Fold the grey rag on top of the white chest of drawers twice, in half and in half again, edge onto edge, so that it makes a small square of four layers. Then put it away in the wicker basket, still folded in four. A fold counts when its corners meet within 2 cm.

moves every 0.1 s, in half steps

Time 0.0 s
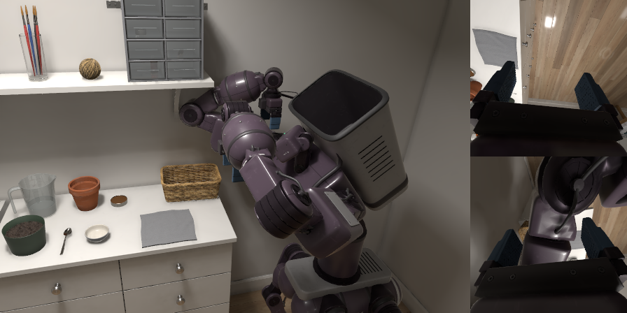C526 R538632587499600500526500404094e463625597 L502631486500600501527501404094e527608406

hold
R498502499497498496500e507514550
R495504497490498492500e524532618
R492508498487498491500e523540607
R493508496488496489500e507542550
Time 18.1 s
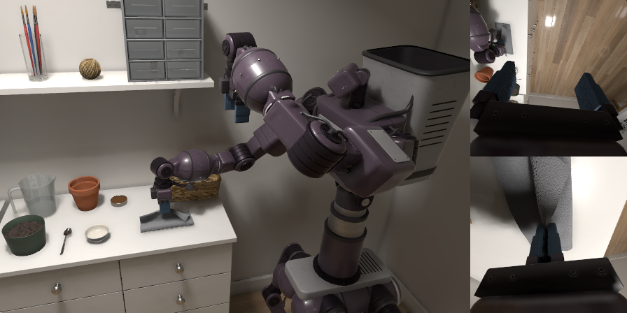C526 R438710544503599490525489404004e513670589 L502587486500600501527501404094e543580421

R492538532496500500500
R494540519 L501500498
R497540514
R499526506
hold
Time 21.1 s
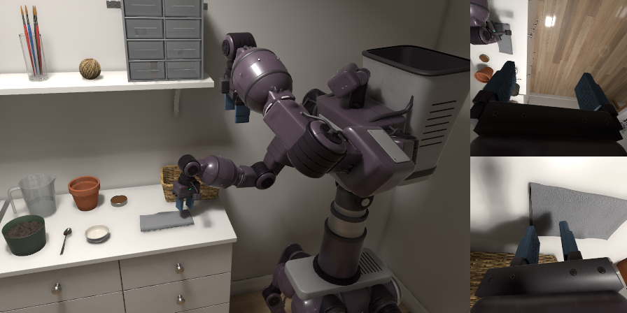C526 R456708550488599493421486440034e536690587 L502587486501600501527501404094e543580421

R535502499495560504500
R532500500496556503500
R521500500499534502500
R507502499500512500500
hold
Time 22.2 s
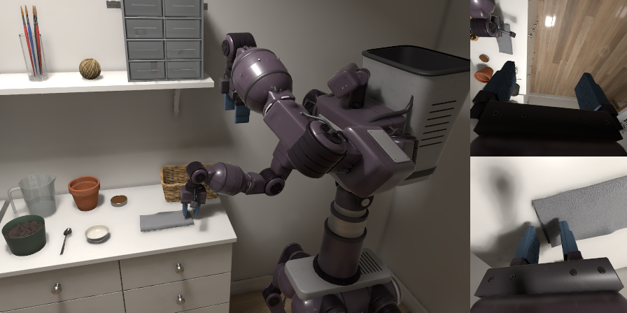C526 R462716549483599495405483474034e545695582 L502587486501600501527501404094e543580421

R497532498
R497512498
R498504499
R500506500
R500508500
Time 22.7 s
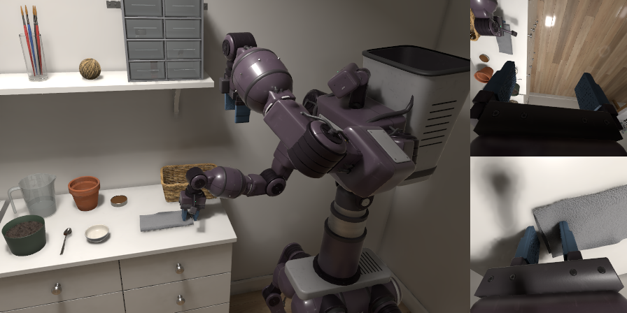C526 R461720549483598495405482474034e546696582 L502587486500600501527501404094e543580421

hold
hold
R500508500500500500466
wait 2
R500508500502500501500
hold
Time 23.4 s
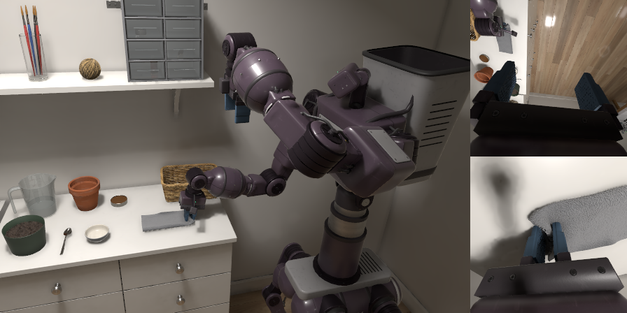C526 R461720549483598495405482474010e546696582 L502587486500600501527501404094e543580421

hold
hold
hold
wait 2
R486470497500500496500
R472442493501502494500
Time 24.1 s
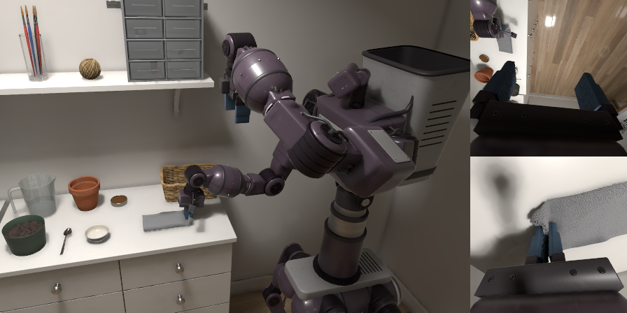C526 R459716548484599495405483474006e545695582 L502587486500600501527501404094e543580421

R454436488503502495500
R445448488502500497500
R434460484
R428476481501500498500
R427488480501500498500
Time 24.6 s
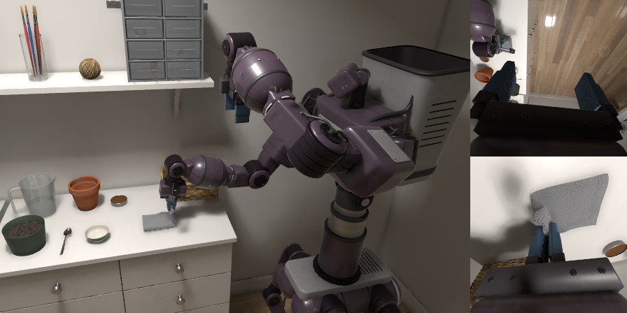C526 R442705544487599497404487474006e527683576 L502587486500600501527501404094e543580421

R427500480501500498500
R426514482
R430526482500500500500
R448532487
R465534492
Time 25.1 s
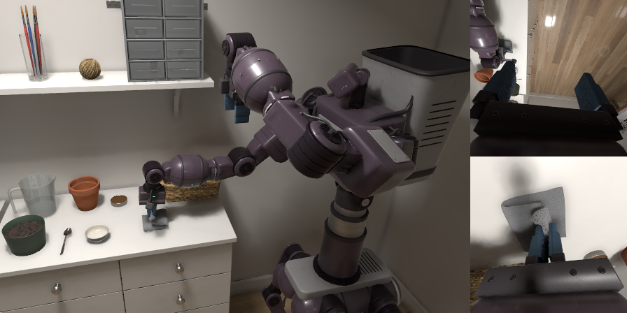C526 R426710539489599497404489474006e512666570 L502587486500600501527501404094e543580421

R477540496
R484540496
R492526498
hold
hold
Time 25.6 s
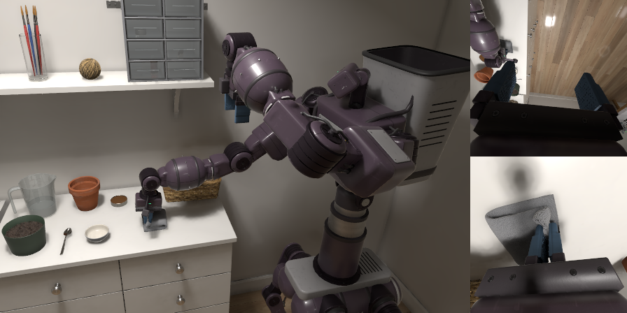C526 R422717538488599497404488474006e508660568 L502587486500600501527501404094e543580421

R502504501
hold
R506502501
R511502504501500498522
R510502503
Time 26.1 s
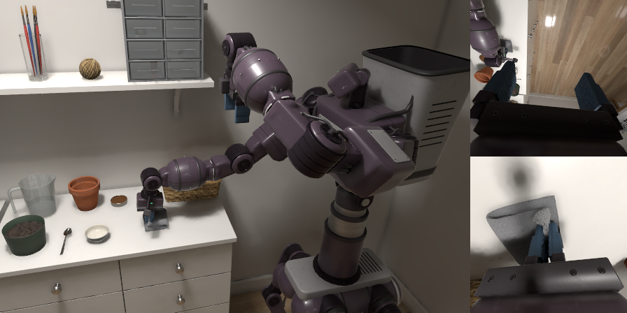C526 R423717539489599497404489474006e510662568 L502587486501600501527501404094e543580421

R503500499500500500528
R501498498
hold
hold
R500498500501500498500
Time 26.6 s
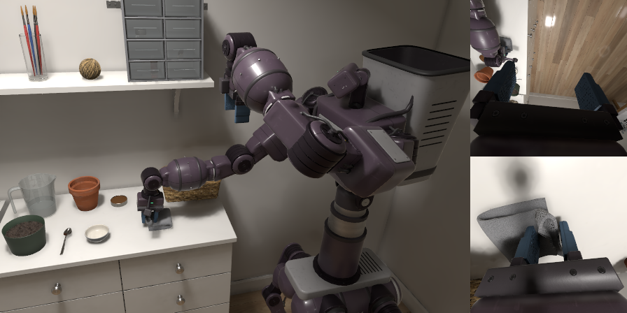C526 R424717539489599497404488474034e510662568 L502587486500600501527501404094e543580421

R500476500504500493500
R502454501504498489513
R511458504504498489500
R525476509503496490528
R534492509502496492500
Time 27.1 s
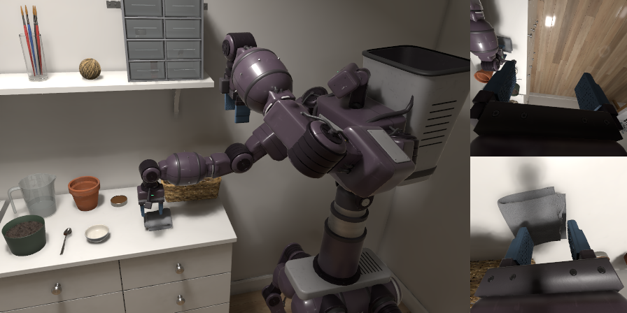C526 R427708540498600500404498472062e509661568 L502587486501600501527501404094e543580421

R533498507502496492500
R520500504
R508500502
hold
hold
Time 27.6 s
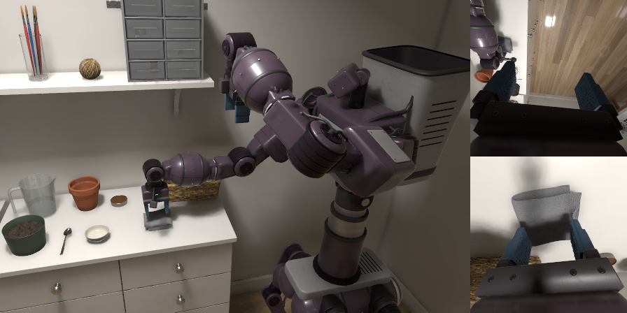C526 R431708541501600501405501470062e512666570 L502587486500600501527501404094e543580421

R500504500
R502518501
R503536502
R506544501499500502500
R506542501
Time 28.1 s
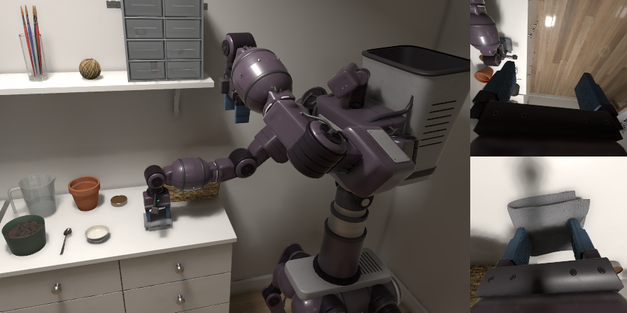C526 R432716541500600500404500470062e513667570 L502587486501600501527501404094e543580421

R503526502
R500512500
hold
R502506501
hold
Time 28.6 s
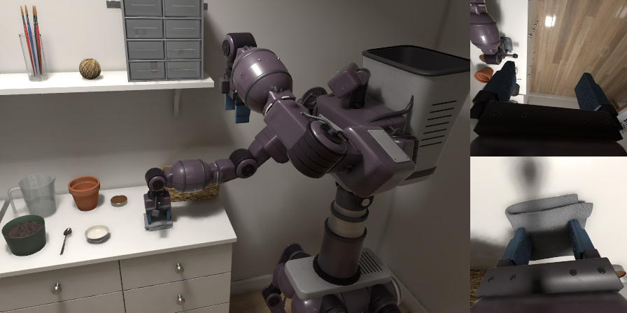C526 R432718541500600500404500470062e514668570 L502587486501600501527501404094e543580421

hold
hold
R500506500498500499490
R500506500498500499490
R500506500500500500490
hold
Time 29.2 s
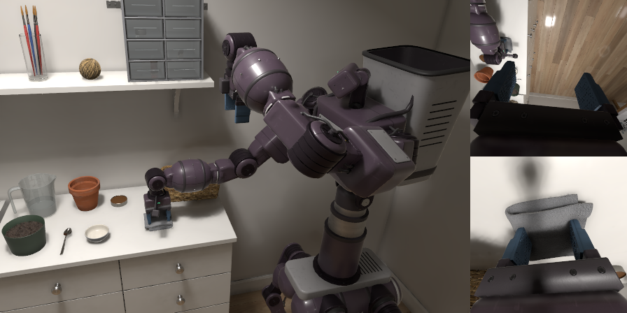C526 R432718541500600500405500470056e514668570 L502587486500600501527501404094e543580421

hold
R501504503500500500490
R501504503500500500490
R500504500500500500490
R500504500500500500490
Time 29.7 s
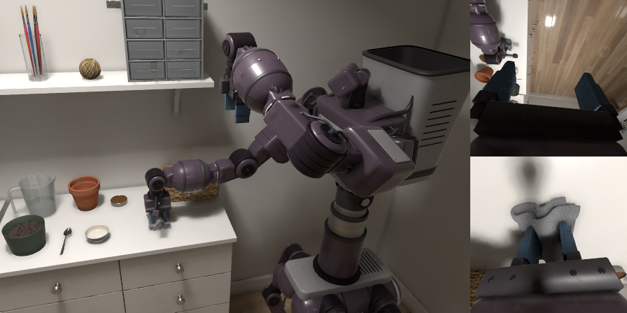C526 R432718541500600500405500470032e514668570 L502587486500600501527501404094e543580421

R500504500500500500490
R500504500500500500490
R500504500500500500490
R500504500500500500490
R501504503500502500491
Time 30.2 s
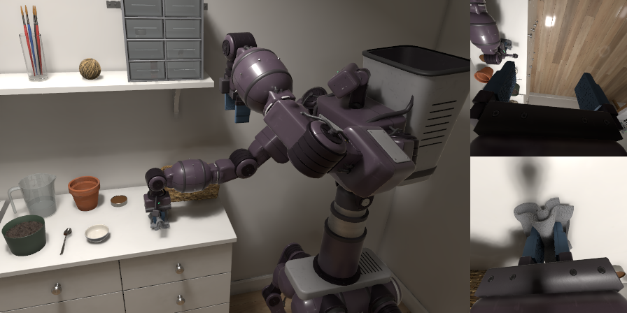C526 R432718541500600500405500470017e514668570 L502587486500600501527501404094e543580421

R501504503500502500491
R502506501501500498492
R500506500501500498492
R500504500500500500492
hold
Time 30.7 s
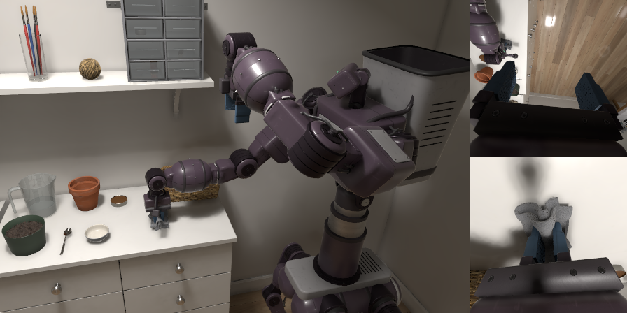C526 R432718541499600500404499470016e514668570 L502587486500600501527501404094e543580421

R502506501
hold
R500498500 L500494500
R499484502e500474496 L502480501499500502500e508480502
R497466501500500500500e502446492 L503464502e515464506
R498448499e502430492 L508452502e517454510
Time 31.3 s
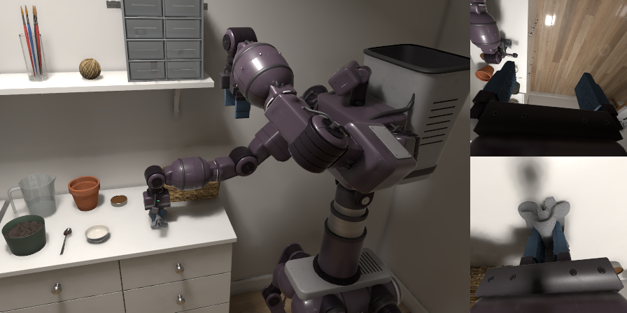C526 R432714541499600500404499470016e514663569 L503582486500600500527500404094e545576422

R503444499e503434495 L504448500e515454510
R500456500e502438497 L496458500e510460510
R499468502e502440497 L495468502e508466507
R502470501e500442496 L498468499e509466505
R503464499e499442497 L498464499e507464504
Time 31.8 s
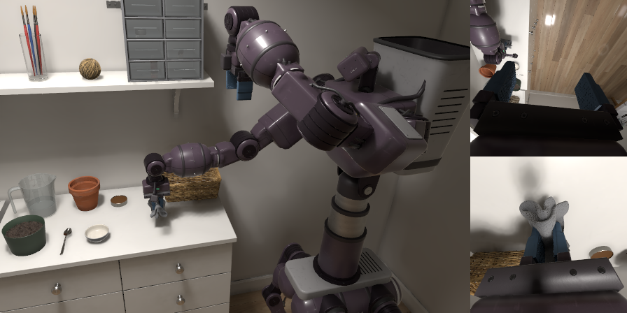C526 R432702541500600500404499470016e514645568 L503570486500600500527500404094e548564424

R502466501e498440499 L498466499e505464503
R499466502e497440498 L497466501e505462503
R502464501e497442496 L497464501e503462502
R502464501e497444496 L498464499501500498500e502462501
R502470501e495442497 L498468499e501462498
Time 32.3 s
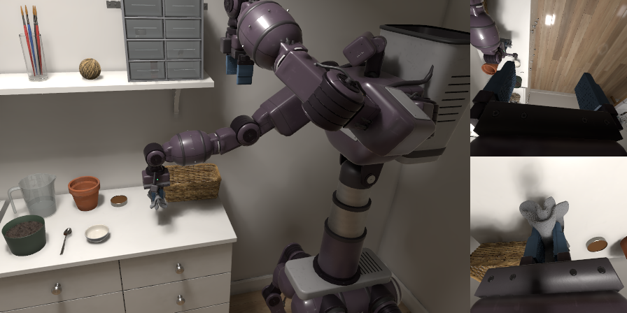C526 R432693541500600500404499470016e514629567 L503561486500600500527500404094e549554425

R500480500501500498500e495454497 L498480499e502472497
Re498478499
hold
hold
hold
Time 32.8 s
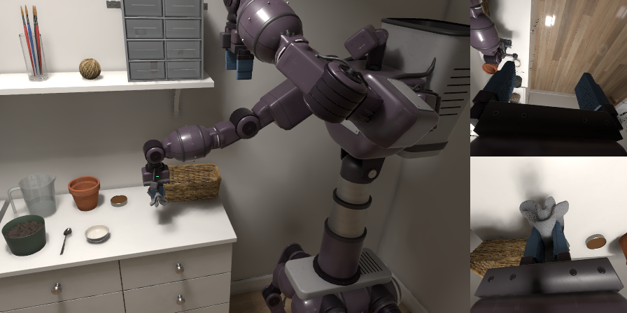C526 R432690541500600500404500471016e513624567 L502558486501600501527501404094e549550425

hold
R508490518
R517484539
R525484550
R529482559
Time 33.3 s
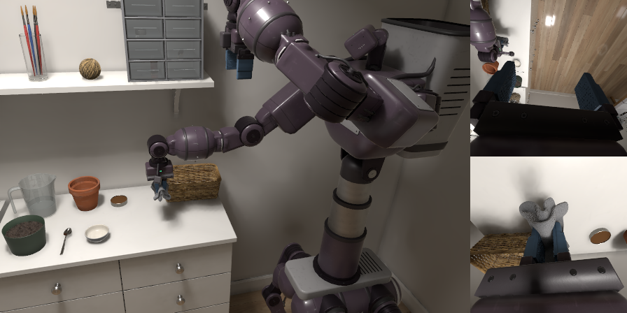C526 R435686548500600500404500470016e519635572 L502557486501600501527501404094e549550425

R534484574498502499500
R539490586499504497500
R540498589501504498500
R540502589501506498500
R540504589501506498500
